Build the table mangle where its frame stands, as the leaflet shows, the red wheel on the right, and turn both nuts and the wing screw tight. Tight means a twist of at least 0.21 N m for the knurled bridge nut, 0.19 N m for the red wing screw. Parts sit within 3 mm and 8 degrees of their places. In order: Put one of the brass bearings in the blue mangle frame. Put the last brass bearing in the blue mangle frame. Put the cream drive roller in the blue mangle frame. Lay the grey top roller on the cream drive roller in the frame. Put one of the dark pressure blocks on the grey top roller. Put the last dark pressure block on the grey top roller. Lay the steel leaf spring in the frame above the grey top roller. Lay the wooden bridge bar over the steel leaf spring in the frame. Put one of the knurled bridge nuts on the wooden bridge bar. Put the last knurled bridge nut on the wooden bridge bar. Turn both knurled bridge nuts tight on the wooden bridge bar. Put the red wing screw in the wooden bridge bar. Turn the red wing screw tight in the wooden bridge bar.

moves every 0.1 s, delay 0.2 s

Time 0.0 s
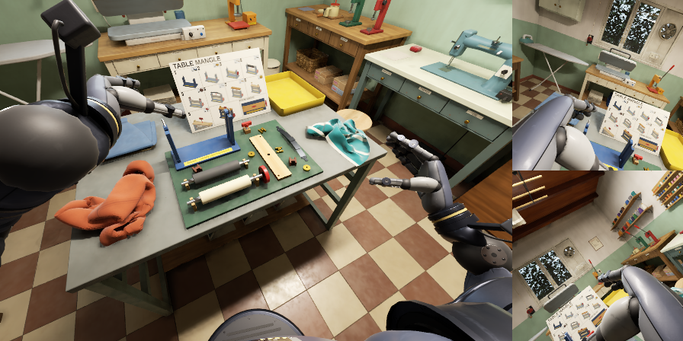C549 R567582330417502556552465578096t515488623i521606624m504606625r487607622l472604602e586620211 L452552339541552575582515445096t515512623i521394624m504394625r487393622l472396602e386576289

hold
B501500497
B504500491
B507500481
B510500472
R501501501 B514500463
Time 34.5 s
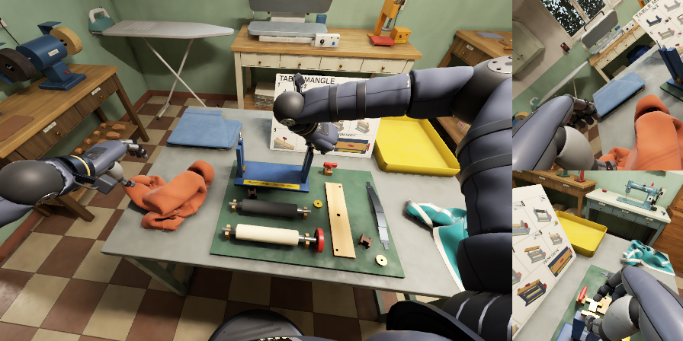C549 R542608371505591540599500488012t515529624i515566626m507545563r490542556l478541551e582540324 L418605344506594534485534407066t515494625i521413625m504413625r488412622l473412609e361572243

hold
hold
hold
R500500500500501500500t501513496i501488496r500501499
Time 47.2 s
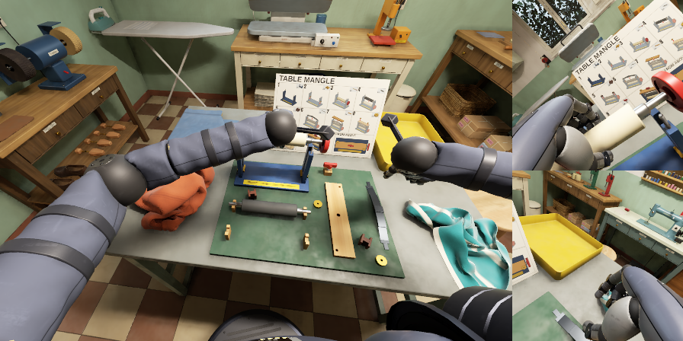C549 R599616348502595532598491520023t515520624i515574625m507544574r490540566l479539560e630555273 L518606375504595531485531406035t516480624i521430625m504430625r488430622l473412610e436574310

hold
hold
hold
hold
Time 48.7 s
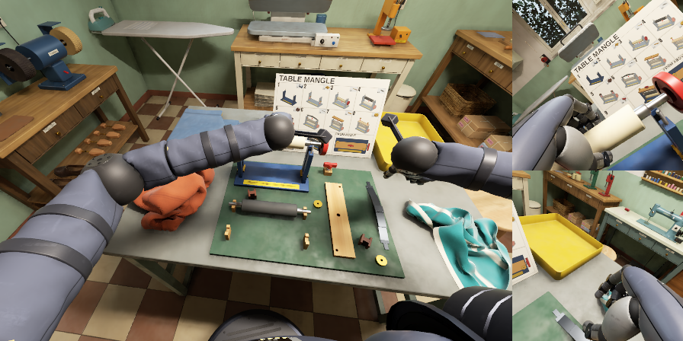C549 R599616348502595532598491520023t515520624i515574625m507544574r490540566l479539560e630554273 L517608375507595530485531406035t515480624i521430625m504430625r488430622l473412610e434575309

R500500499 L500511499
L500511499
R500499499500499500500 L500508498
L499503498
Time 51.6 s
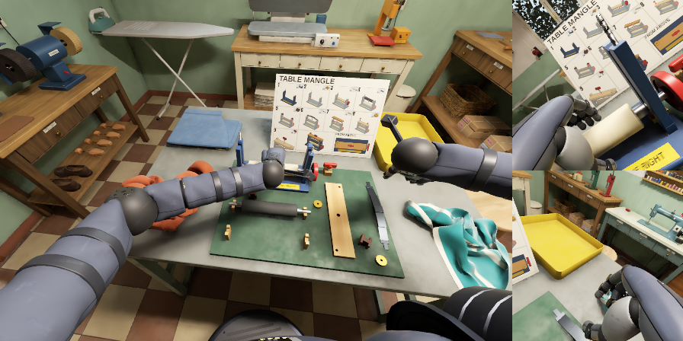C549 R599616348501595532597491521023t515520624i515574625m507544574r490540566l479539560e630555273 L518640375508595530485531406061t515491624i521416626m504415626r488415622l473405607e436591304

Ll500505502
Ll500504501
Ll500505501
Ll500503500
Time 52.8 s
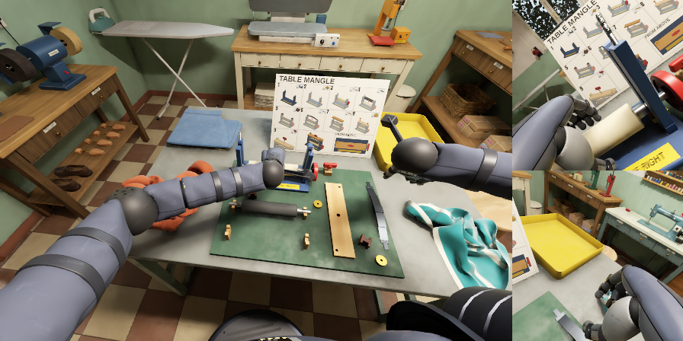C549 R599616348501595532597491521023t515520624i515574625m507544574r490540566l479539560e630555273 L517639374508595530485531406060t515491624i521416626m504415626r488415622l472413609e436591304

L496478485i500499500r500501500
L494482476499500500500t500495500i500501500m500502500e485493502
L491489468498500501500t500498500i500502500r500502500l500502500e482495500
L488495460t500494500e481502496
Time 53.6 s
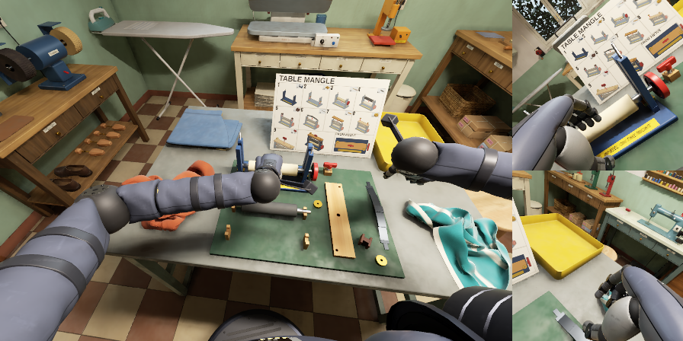C549 R599616348501595532597491521023t515520624i515574625m507544574r490540566l479539560e630555273 L511630352506596528485529405055t515487624i521417626m504417626r488417622l472415609e423590303

L493513475498500501500e494509493
L496511485
L498507493
L499504498
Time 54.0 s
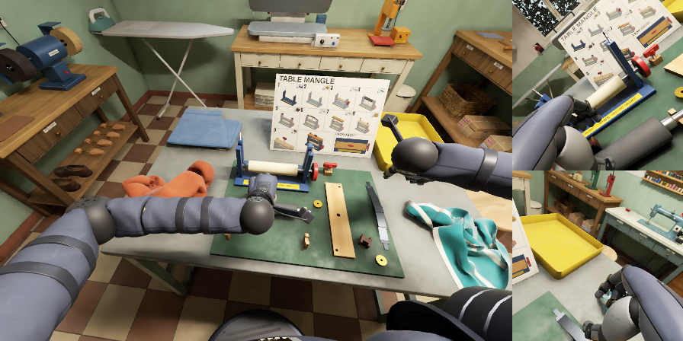C549 R599616348501595532597491521023t515520624i515574625m507544574r490540566l479539560e630555273 L507635337505596526485526405056t515489624i521417626m504417626r488417622l472415609e419594300

L500502500
hold
hold
L500503499500499501500
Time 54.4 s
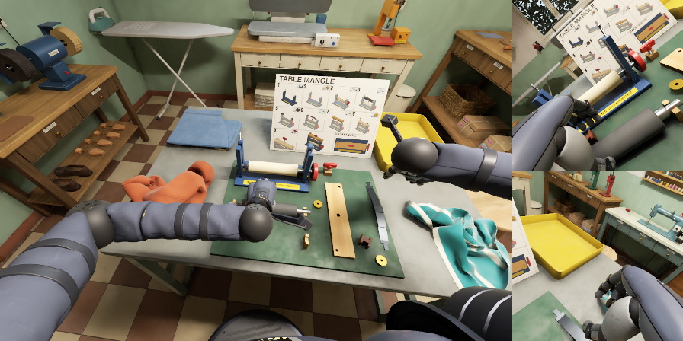C549 R599616348501595532597491521023t515520624i515574625m507544574r490540566l479539560e630555273 L506636337505597526485526405056t515489624i521417626m504417626r488417622l472415609e419595299

L500507499500498501500
L500512500500498500500
L500515502500498500500
L500515504
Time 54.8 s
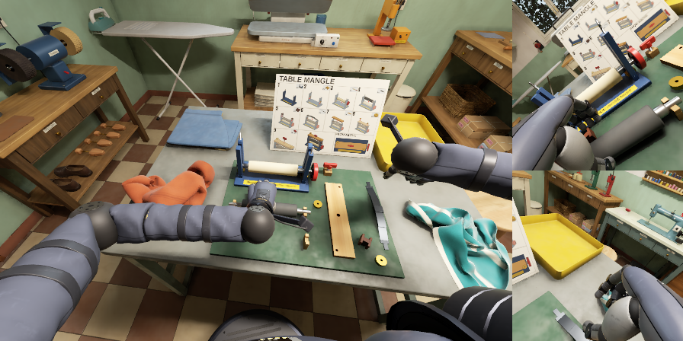C549 R599616348501595532597491521023t515520624i515574625m507544574r490540566l479539560e630555273 L506639337503597526487526404056t515489624i521417626m504417626r488417622l472415609e420597298

L500514504
L500512503e501502499
L500509502e501501500
L500505501
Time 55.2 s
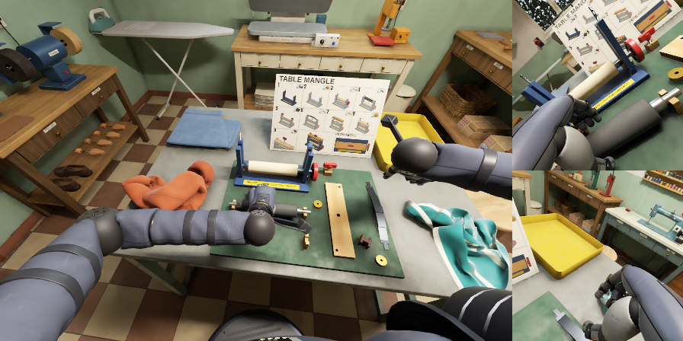C549 R599616348501595532597491521023t515520624i515574625m507544574r490540566l479539560e630555273 L506646338503597525488526404056t515489624i521417626m504417626r488417622l472415609e421599297

hold
hold
Lt500496500i500503500m500505500r500504500l500505500
Lt500495500i500504500r500505500l500506500
Li500504500m500506500r500505500l500506500
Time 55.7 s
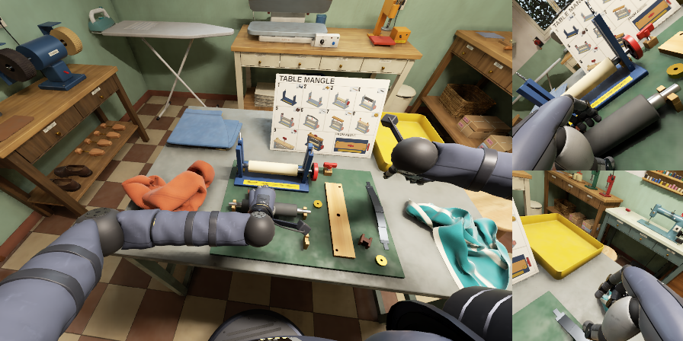C549 R599616348501595532597491521023t515520624i515574625m507544574r490540566l479539560e630555273 L506647339503597526487526404055t515488624i521418626m504418626r488418622l472416609e421599297

Lt500496500i500506500m500506500r500505500l500506500
Lt500496500i500506500m500506500r500505500l500506500
Lt500496500i500506500m500506500r500505500l500506500
Lt500496500i500507500m500506500r500505500l500505500
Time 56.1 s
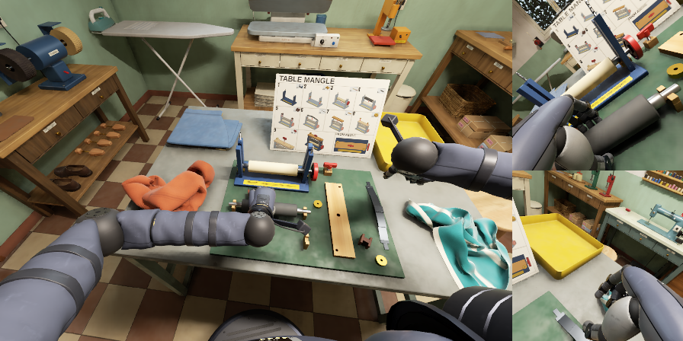C549 R599616348501595532597491521023t515520624i515574625m507544574r490540566l479539560e630555273 L506647339503597526487526404043t515483624i521425626m504426626r488424622l472425609e421599297

Lt500499500i500507500m500501500r500505500l500505500
Lt500491499i500506499m500503499r500501500
L500500499t502473493i500513496m500508497r500503499
Lt504458484i499521492m501512495r500506499
Lt505455481i499524492m501513495r500507498l501503500
Lt505455481i499526492m501515495
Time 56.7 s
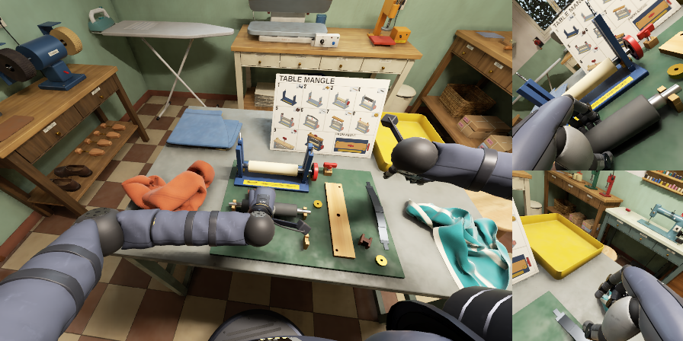C549 R599616347501595532597491521023t515520624i515574625m507544574r490540566l479539560e630555273 L506647339503597526487526404035t515479624i521429625m504429625r488428622l472431609e421599297

hold
hold
Ll500503500
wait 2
L500495499
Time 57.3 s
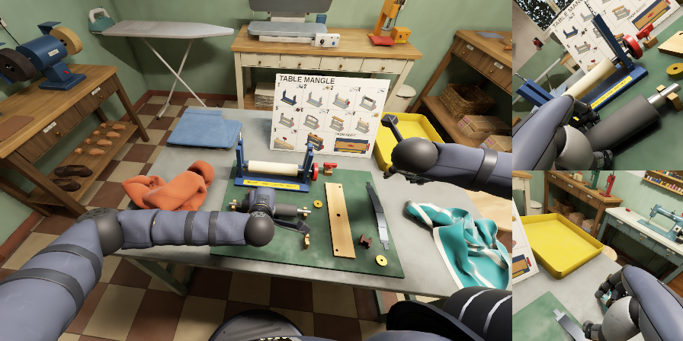C549 R599616348501595532597491521023t515520624i515574625m507544574r490540566l479539560e630555273 L506647339503597526487526404035t516479625i521430626m504429625r487428621l472432609e421599297

L500489500
L500477501t504455480i499525491l501504499
L500466501e499485509
L501456502501500500500e500479512
L501449505e501477512
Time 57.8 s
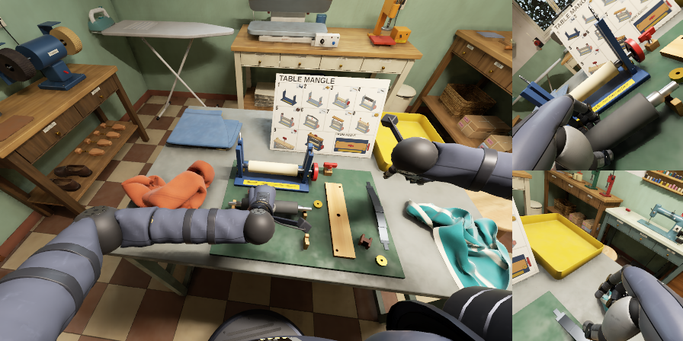C549 R599616347501595532597491521023t515520624i515574625m507544574r490540566l479539560e630555273 L506641339503597525487526404035t517479625i520429626m504430625r487430621l472434609e420596299

L502447511501501500500e502475512
L502449517e503474512
L502453524501500500500e504474512
L503458530502500500500e506474511
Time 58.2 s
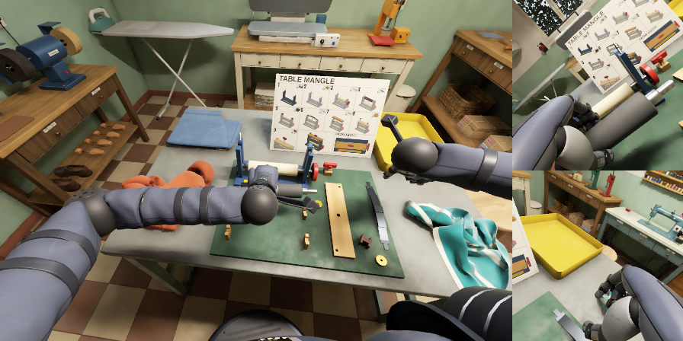C549 R599616348501595532597491521023t515520624i515574625m507544574r490540566l479539560e630555273 L507620343503596527486527405035t518479625i520429626m504430625r487430621l472434609e421585304

L505464536502501500500t501455480i500526491l500501500e508477509
L505470541e509481507
L505478543501501500500e511484506
L504485541502501500500e512487505
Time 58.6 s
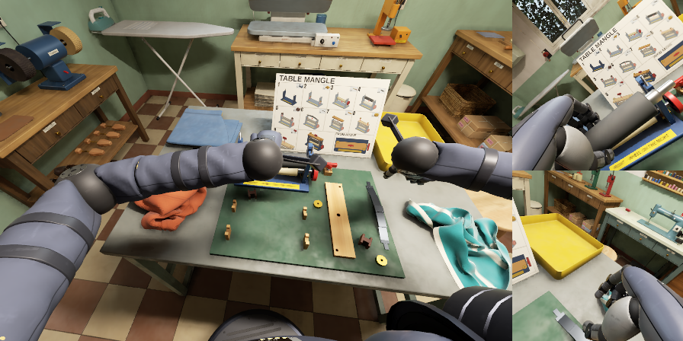C549 R599616347501595532597491521023t515520624i515574625m507544574r490540566l479539560e630555273 L509601360503596528485529405035t518479625i520429626m504430625r487430621l472434609e425575308

L503495533t500455480e510494503
L502504523e507500501
L501513512e503506499
L500519504e501510498
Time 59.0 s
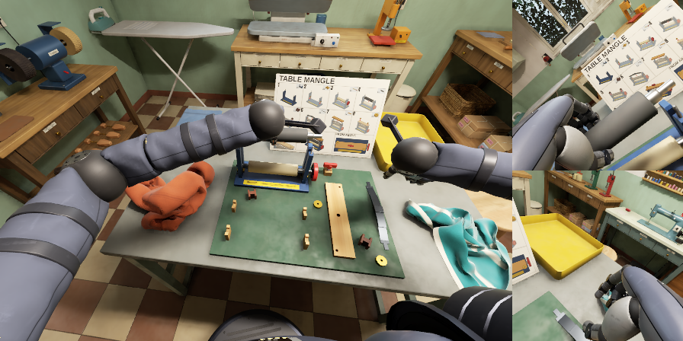C549 R599616347501595532597491521023t515520624i515574625m507544574r490540566l479539560e630555273 L511599374503596529485529406035t517479625i520429626m504430625r487430621l472434609e430572310

L500518500501500500500e501510498
L500511500t499455480l501502500e500507498
L500505499e499503499
hold
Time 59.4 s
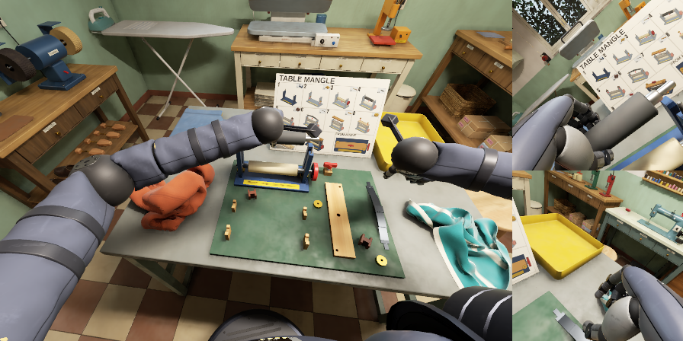C549 R599616347501595532597491521023t515520624i515574625m507544574r490540566l479539560e630555273 L511606376503595530484530406035t517479625i520429626m504430625r487430621l472434609e430576309

hold
L499497499
hold
hold
hold
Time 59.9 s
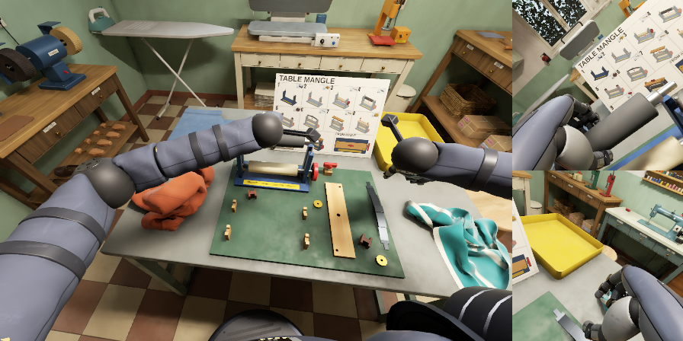C549 R599616347501595532597491521023t515520624i515574625m507544574r490540566l479539560e630555273 L511607376503595530484530406035t516479625i520429626m504430625r487430621l472434609e430576309

L500497499
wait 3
L499498498500501499500
L499499498500502499500
L498503498500502499500
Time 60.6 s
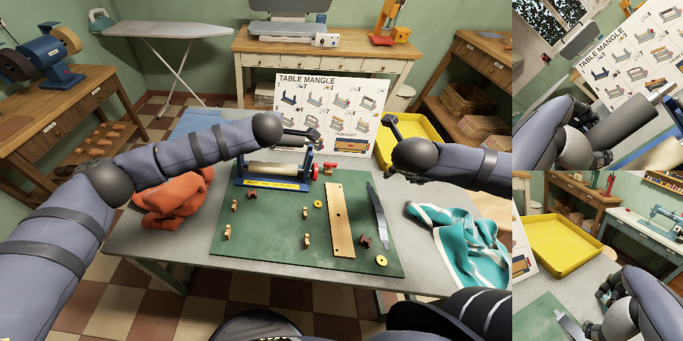C549 R599616347501595532597492521023t515520624i515574625m507544574r490540566l479539560e630555273 L511607376503595530484531406035t516479625i520429626m504430625r487430621l472434609e429576309

L499508498t499455480m500513496r501505499
L500511499
L500512499
L500511499
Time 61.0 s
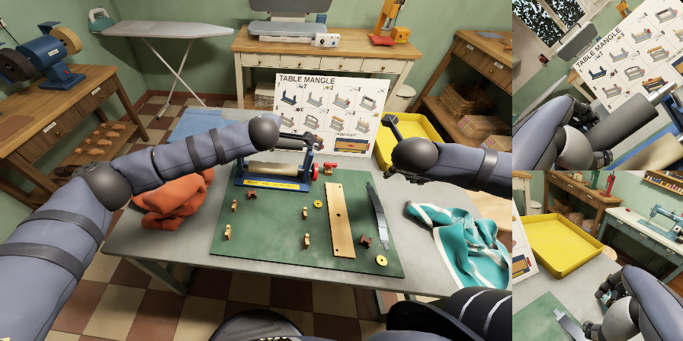C549 R599616347501595532597491521023t515520624i515574625m507544574r490540566l479539560e630555273 L511611376505595530483531406035t515479624i520429626m503429626r488429621l472433609e429578308

L500509499
hold
hold
L499500499
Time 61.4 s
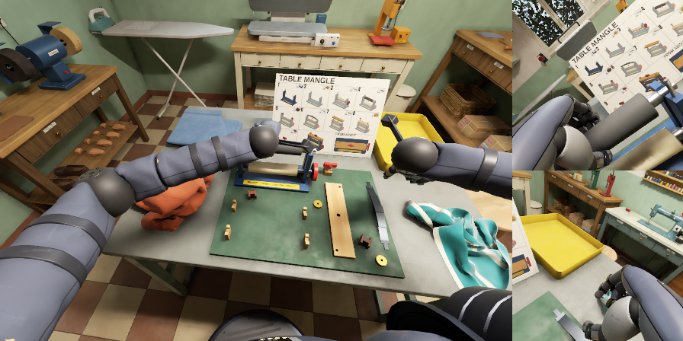C549 R599616347501595532597491521023t515520624i515574625m507544574r490540566l479539560e630555273 L511615376504595530483531406035t515479624i520429626m503429626r488429621l472433609e429580307

hold
L499501499
L499507499
L499513499
L499521499e500508497
L500527499e500510496
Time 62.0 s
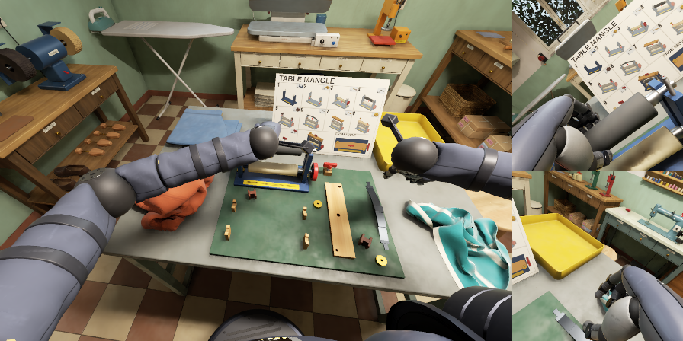C549 R599616347501595532597492521023t515520624i515574625m507544574r490540566l479539560e630555273 L511618376504595530483530406035t515479624i520429626m503429626r488429621l472433609e429582307

L499524499
L499517499
L499510499
L500506499t499465488i500520494m501510497r500504500l500502500
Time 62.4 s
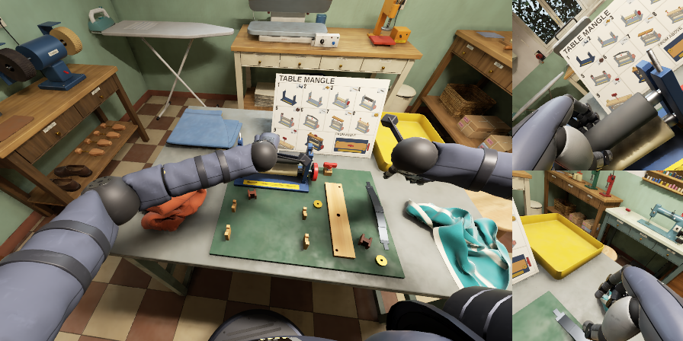C549 R599616347501595532597491521023t515520624i515574625m507544574r490540566l479539560e630555273 L511628375504595530483530406035t515479624i520429626m503430626r488429621l472433609e430587305

Lt499488497i500507498m500503499r500501500l500501500
Lt500501500i500499500m500499500r500499500l500499500
Lt500502500i500498500m500498500r500498500l500498500
Lt500503500i500497500m500497500r500497500l500496500
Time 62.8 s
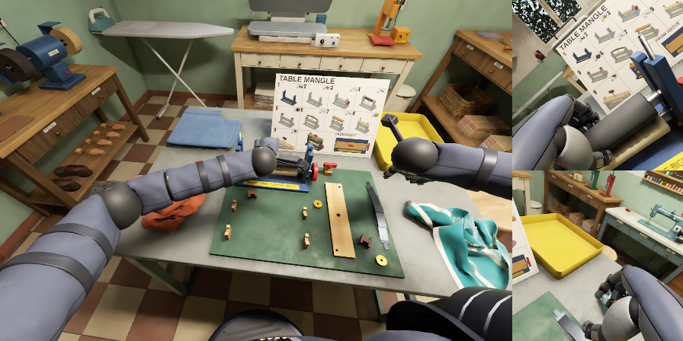C549 R599616348501595532597491521023t515520624i515574625m507544574r490540566l479539560e630555273 L511630376504595530483531406036t515480624i520428626m503429626r488429622l472432609e430587305

Lt500503500i500496500m500496500r500496500l500495500
Lt500510499i500489499m500489499r500488500l500486500
L499500500i501489500r500489500l500485500
Lt500506500i501493500r500493500
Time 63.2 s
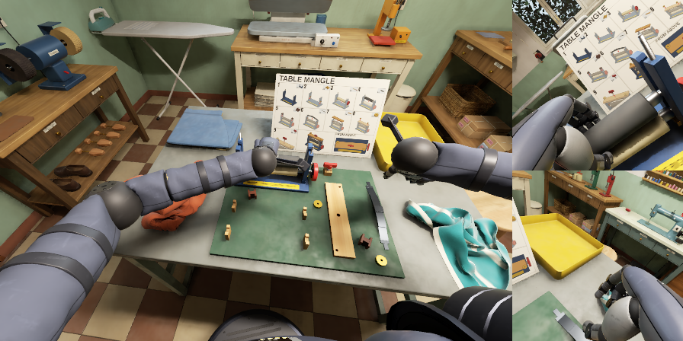C549 R599616348501595532597491521023t515520624i515574625m507544574r490540566l479539560e630555273 L511630376505595530483531406047t515485624i520423626m503423626r488423622l472425610e430588305

Li501499500m501498500
hold
Lt500499500
Lt500499500
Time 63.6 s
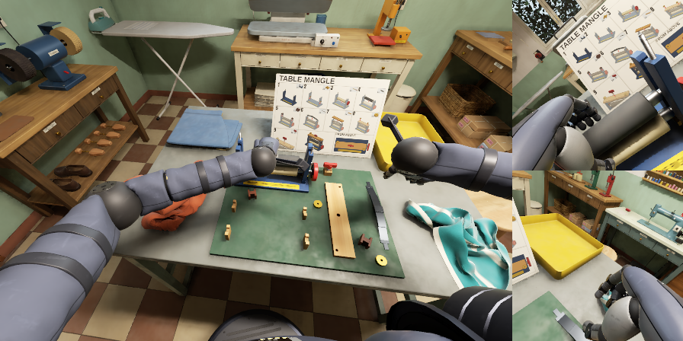C549 R599616348501595532597491521023t515520624i515574625m507544574r490540566l479539560e630555273 L511630376505595530483531406059t515490624i521416625m504416625r488416622l472414609e430588305

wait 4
L500500500
hold
hold
L500494498
R499499500 L499487496
R495498500 L496478492
R488497500 L492472489m500501500l500501500
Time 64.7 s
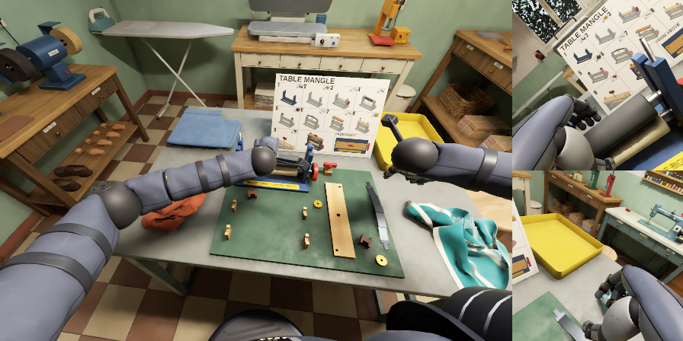C549 R599616348501595532597491521023t515520624i515574625m507544574r490540566l479539560e630555273 L511627375505595530483531406059t515490624i521416625m504416625r488416622l472414609e429587305

R474497501501501501500 L482470487e477485501
R461499502 L472472485t500499500m499500500r500502500l500502500e468484498
R451503502501501501500 L463476484501500500500t500494500i500503500m500501500
R446506502501502502500t500499500 L456481483t500497500m500503500r500503500l500502500
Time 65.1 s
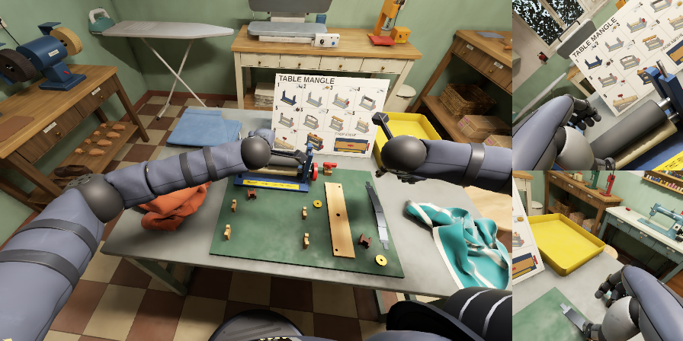C549 R585615348501594533598492520023t515520624i515574625m507544574r490540566l479539560e626551283 L501613368505595531483531407058t515490624i521417625m504417625r488417622l472416609e419581306

R445509501501502502500 L452485484t500492500i500504500
R445510502501501502500i500501500 L451487484t500499500m500503500r500503500l500502500e454491479
R445511502501501502500 L451489484500500500500t500496500i500502500m500501500r500502500e454490475
R445511502501501502500t500499500 L450491485t501491499i500506500m500503500r500503500l500503500e455491470
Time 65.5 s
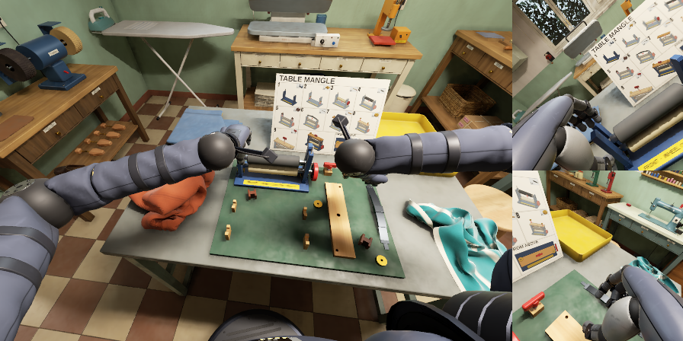C549 R561619350499594535598494518024t515520624i515574625m507544574r490540566l479539560e610549306 L481607361505595532483532407049t515484624i521421625m504420625r488420622l473418609e400578298

R446512502501501502500 L450493485500499499500t500498500i500501500m500501500l500502500e457493466
R445512501501501502500t500499500i500501500e445502532 L450494485t500494499i500504499m500503499r500502500l500503500e459491463
R446512501501501501500e442499527 L450495485500500500500t499504501i500499500m500502500e462489460
R446512502501501501500e440497521 L449494486i500501500r500501500l500501500e465488457
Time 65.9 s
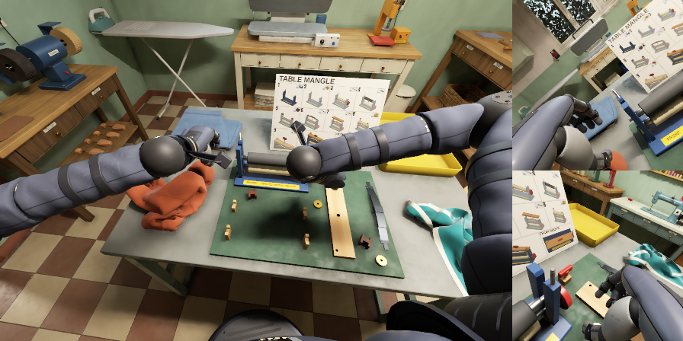C549 R537625350498593537599496515025t515519624i515575625m507544574r490540566l479539560e587551323 L458604355506594533484533407040t515478624i521424625m504422625r488422622l473421609e380575283

R446514501501501502500e443503516 L450496486500500500500i500499501e467487454
R446513502502501502500e445503511 L450497486t500502500
R448515502501501502500e444504506 L451498485500500500500e476487451
R451517501501501502500e449511502 L453500486
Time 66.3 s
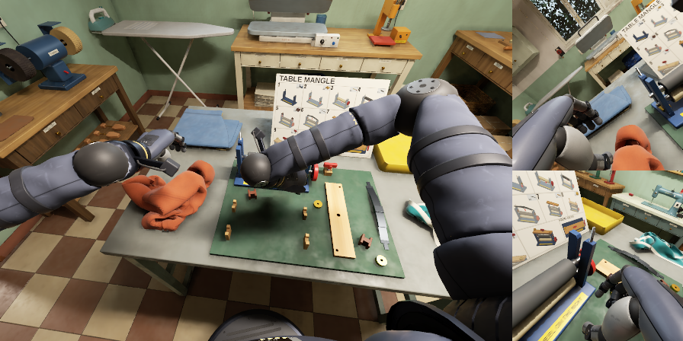C549 R516631352497592539599498513026t515519624i515575625m507544574r490540566l479539560e561553331 L439603350506594533484534407044t515482625i521423626m504424625r488423622l473421609e366569264

R459519501501501502500 L460503488501499500500
R468519501 L469505491
R481516501501500501500 L481507494500500500500
R492510501 L490505497
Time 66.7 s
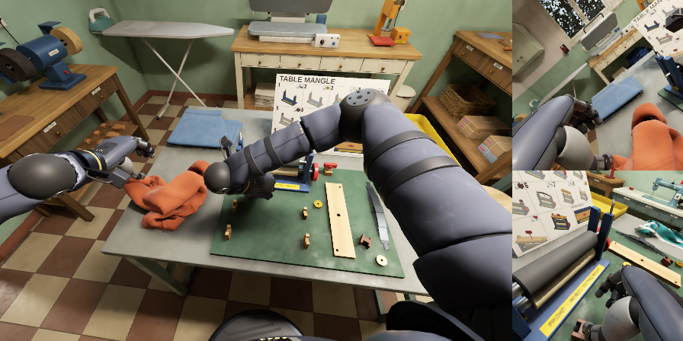C549 R497639352496592539599499512026t515519624i515575625m507544574r490540566l479539560e542559331 L421604345505594534484535408044t515483625i521423626m504424625r488423622l473421609e360565246

R498505500 L496503499
R500502500
hold
hold
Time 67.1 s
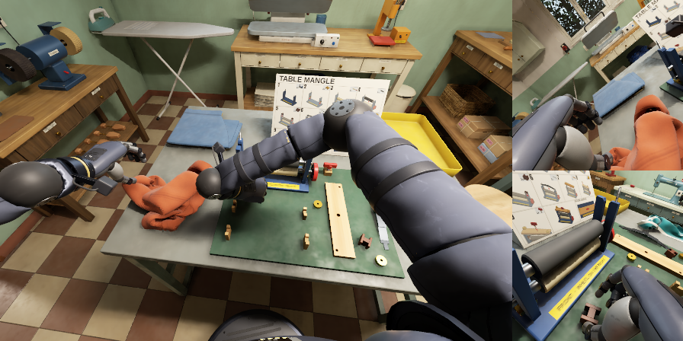C549 R495642353495591540599500512026t515519624i515575625m507544574r490540566l479539560e539561330 L418605344506594534484535407044t515483625i521423626m504424625r488423622l473421609e359564243

R501502499500499501500
R501505499500498501500
R501509500
R500511500500499500500
R500510500
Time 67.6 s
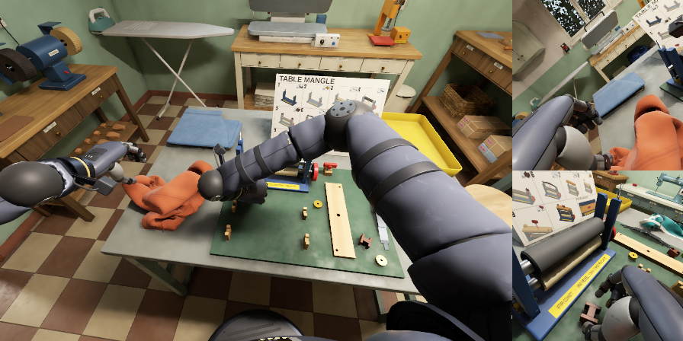C549 R495645352494591540599501514026t515519624i515575625m507544574r490540566l479539560e539562330 L418605344506594534484535407044t515483625i521423626m504424625r488423622l473421609e359564243

R500507500
hold
hold
Rt500504500i500496500
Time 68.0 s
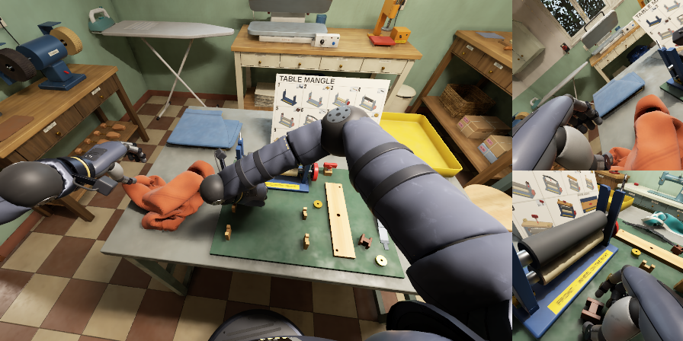C549 R495647352494591540599501514026t515519624i515575625m507544574r490540566l479539560e539564330 L418605344506594534484535407044t515483625i521423626m504424625r488423622l473421609e359564243

Rt500512500i500488500
R500500500i500488500
Rt500504500i500495500
Rt501504499i501495498r500500499l500500499
Rt501512497i502488496m500500497r500500497l500500498
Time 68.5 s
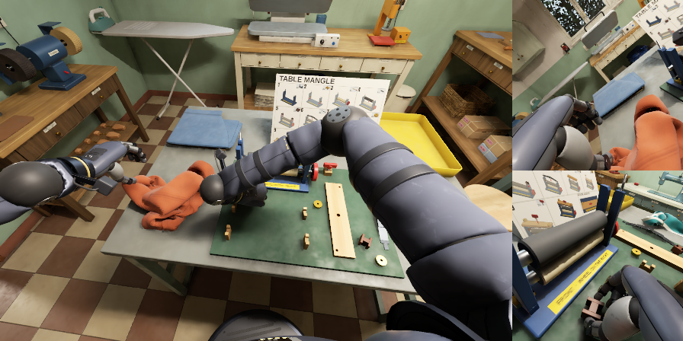C549 R495647352494591540599501514013t515527624i515567626m507544574r490540566l479539560e539564330 L418605344506594534484535407044t515483625i521423626m504424625r488423622l473421609e359564243

Rt502519494i503482494l501500497
Rm500500497r500500497
Rt502519494i503482494m500500497r500500497l501500497
Rm500500497
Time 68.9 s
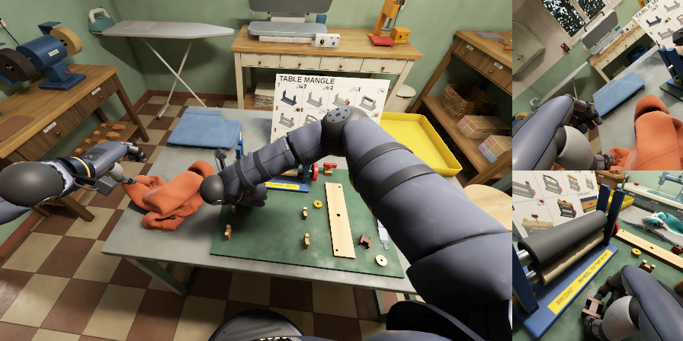C549 R495647352494591540599501514011t515528624i516565625m507544572r490540564l479539558e539564330 L418605344506594534484535407044t515483625i521423626m504424625r488423622l473421609e359564243

Rm500500497r500500497l500500497
Rm500500497r500500497
hold
R500499500m500500497r499501497l500501498
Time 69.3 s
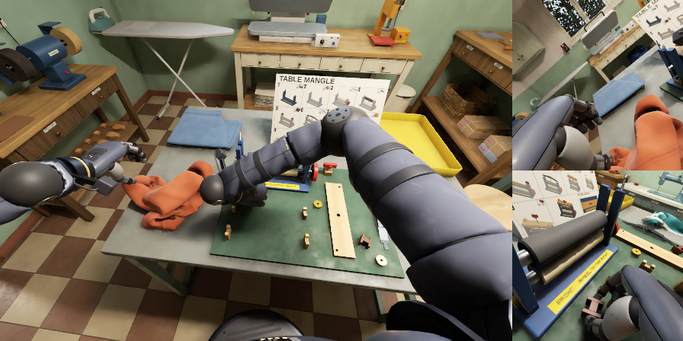C549 R495647352494591540599501514011t515529624i516565625m507544568r491540560l479539554e539564330 L418605344506594534484535407044t515483625i521423626m504424625r488423622l473421609e359564243

R500495500
R500489500m500500497
R500478500500502500500
R499466501500504500500m500501498r500501499l500501499
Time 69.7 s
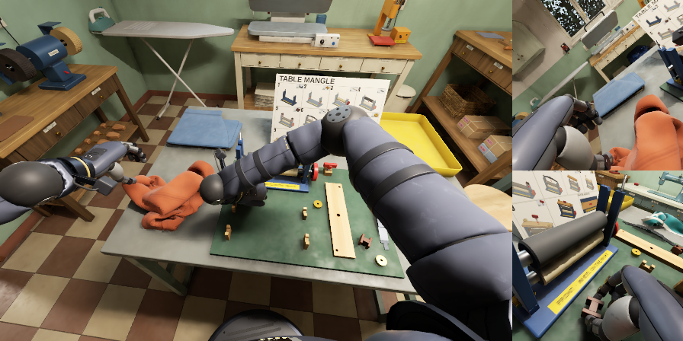C549 R495645353494591540599501514011t515529624i516565625m507544565r490541557l479540552e539562330 L418605344506594534484534407044t515483625i521423626m504424625r488423622l473421609e359564243

R498457504501506499500
R497452506500507499500
R495451510500507500500e497467498
R493453516500507500500r500502499l500501500e491462495
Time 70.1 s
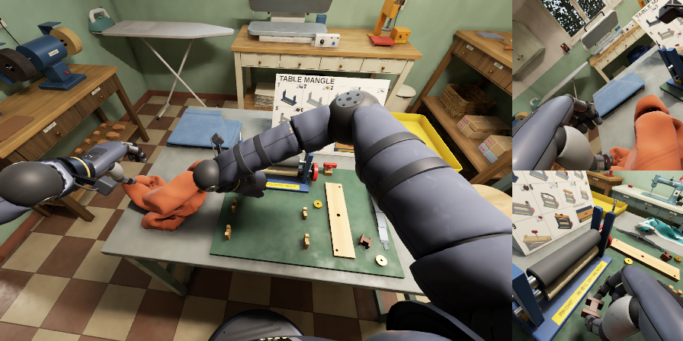C549 R494630354497591541600500507011t515529624i516565625m507545563r490542557l478541551e540553331 L418605344506594534484535407044t515483625i521423626m504424625r488423622l473421609e359564243

R490458523500506499500
R488465529500506500500
R486475534500506500500
R485483536500506500500e478510496
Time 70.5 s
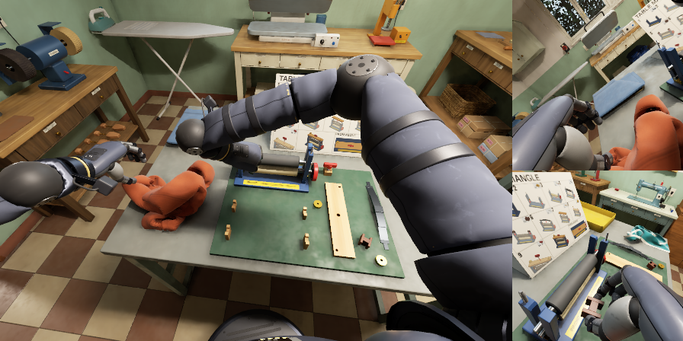C549 R490608364502591541600500496011t515529624i516565625m507545563r490543556l478542551e536541329 L418605344506594534484535407044t515483625i521423626m504424625r488423622l473421609e359564243

R488493530501505500500e480520498
R492503521501504500500e485521498
R495506513e490518499
R498506506e495512500
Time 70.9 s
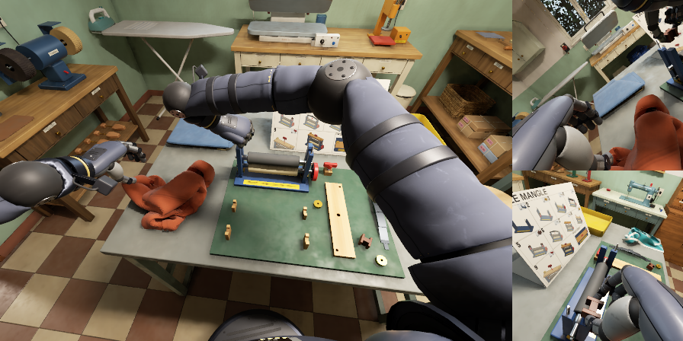C549 R486604376505592540599500488011t515529624i516565625m507545563r490543556l478542551e527547327 L418605344506594534484534407044t515483625i521423626m504424625r488423622l473421609e359564243

R500503502501500500500
R500501500
hold
hold
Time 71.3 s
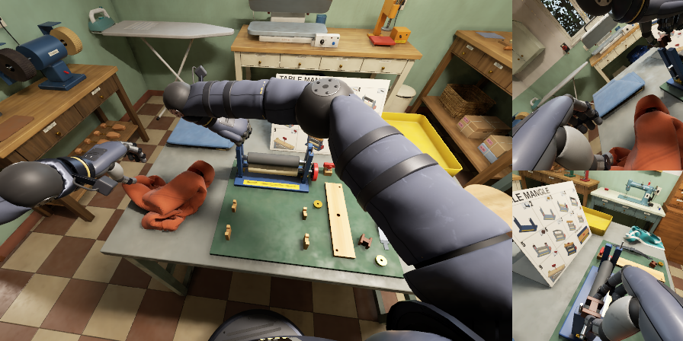C549 R484606378505591541599500487011t515529624i516565625m507545563r490543556l478542551e525550327 L418605344506594534484534407044t515483625i521423626m504424625r488423622l473421609e359564243

R500500500500501500500t503517495i501483495
R500501500500503500500t503516495i501484495e498506499
R499504499t503515496i501485496e497511500
R499507499500502500500i502486496e497512500
